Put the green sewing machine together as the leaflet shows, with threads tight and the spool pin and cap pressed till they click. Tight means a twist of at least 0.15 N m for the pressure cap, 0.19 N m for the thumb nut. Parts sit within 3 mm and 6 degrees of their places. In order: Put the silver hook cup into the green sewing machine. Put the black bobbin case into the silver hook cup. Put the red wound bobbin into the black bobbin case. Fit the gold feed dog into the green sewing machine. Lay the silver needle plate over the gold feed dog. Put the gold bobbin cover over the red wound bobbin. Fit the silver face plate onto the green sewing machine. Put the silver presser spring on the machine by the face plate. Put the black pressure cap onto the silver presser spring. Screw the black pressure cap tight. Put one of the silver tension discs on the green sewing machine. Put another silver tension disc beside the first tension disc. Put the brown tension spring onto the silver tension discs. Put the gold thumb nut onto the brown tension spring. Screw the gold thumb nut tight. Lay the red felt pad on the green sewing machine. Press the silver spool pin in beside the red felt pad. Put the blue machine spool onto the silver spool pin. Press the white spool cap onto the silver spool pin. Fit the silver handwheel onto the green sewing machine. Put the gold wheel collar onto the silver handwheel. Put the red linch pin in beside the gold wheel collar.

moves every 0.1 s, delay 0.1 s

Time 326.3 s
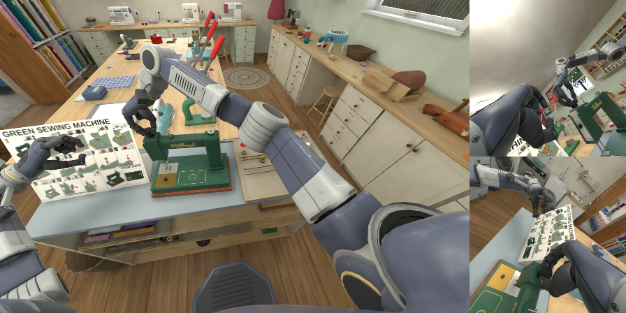C549 R427588354500600500400500498018t516527624i523559626m506562625r490540560l479540555e518558321 L388588332568541561471591471012t517472606i517434608m506457574r490460566l479461559e396613245 E489550

R502499500500513500500m499487494r500501497l500501498e507498504
R502499500500517500500e509498504
R502499501500518500500e507497503
R502499501500518500500r500501499l500501499
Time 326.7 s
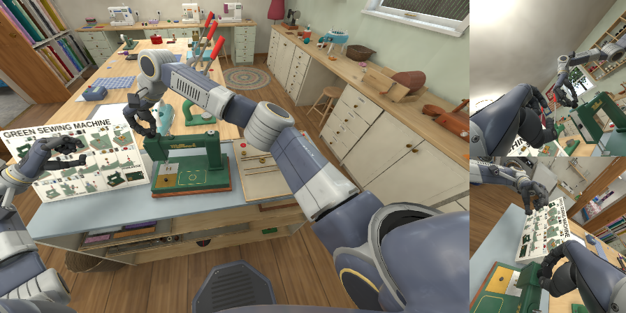C549 R427588354500600500401500516018t515527624i524559626m506562625r490541557l478541552e522559323 L388589332568541561471591471012t517472606i517434608m506457574r490460566l479461559e396613245 E489550

R502499501500517500500
R502499501500517500500
R501499501501518500500
R501499500501518500500
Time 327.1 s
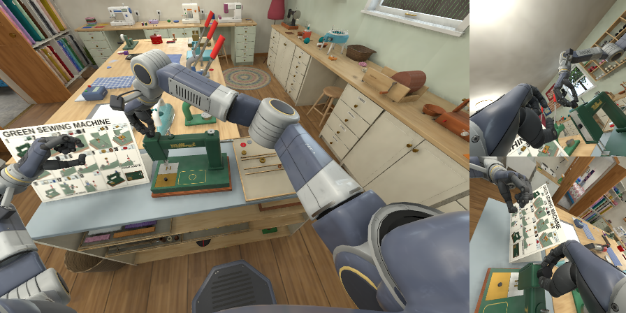C549 R427588354500600499409500541018t515527624i524559626m506562625r490542556l478542551e524557324 L388588332568541561471591471012t517472606i517434608m506457574r490460566l479461559e396613245 E489550

R501499500500518500500
R501499500500518499500
R501499500500517499500e491491496
R502499500500517500500e492491496
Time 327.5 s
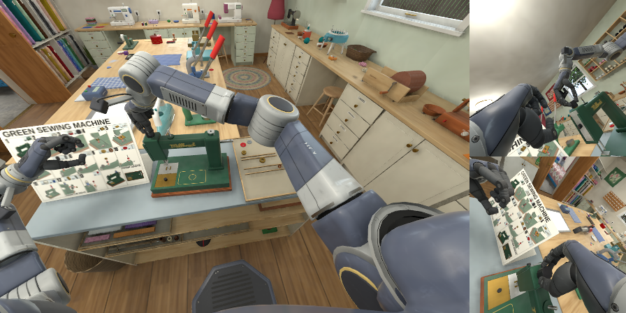C549 R426588354500600500426500567018t515527624i523559626m506562625r490542556l478542551e522554323 L388588332568541561471591471012t517472606i517434608m506457574r490460566l479461559e396612245 E489550

R502499500500518500500e491493495
R502499501500518500500e487494494
R501499500500517500500
R502499500500517500500
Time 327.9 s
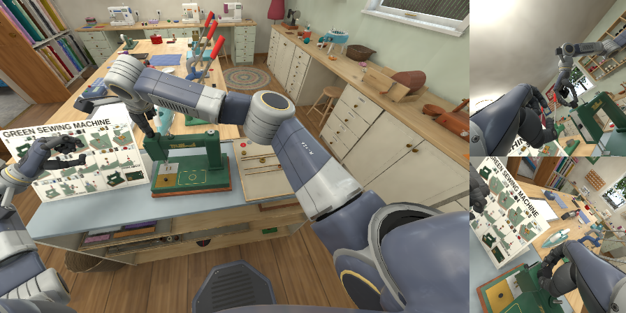C549 R426588355500600500446500584018t515527624i523558626m506562625r490542556l478542551e518551321 L388588332568541561471591471012t517472606i517434608m506457574r490460566l479461559e396613245 E489550

R502499501500518499500
R502500500500518499500
R502499500501518500500
R503499500500517500500
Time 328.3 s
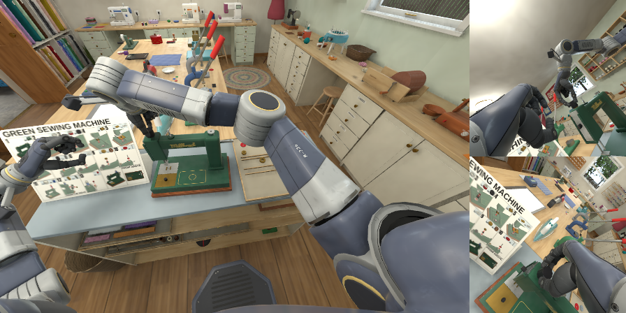C549 R426588355500600500467500594018t515527624i523558626m506562625r490542556l478542551e513550318 L388588332568541561471591471012t517472606i517434608m506457574r490460566l479461559e396613245 E489550

R502499500500517500500
R502499500500518499500
R502499500500518500500
R502499500500516500500
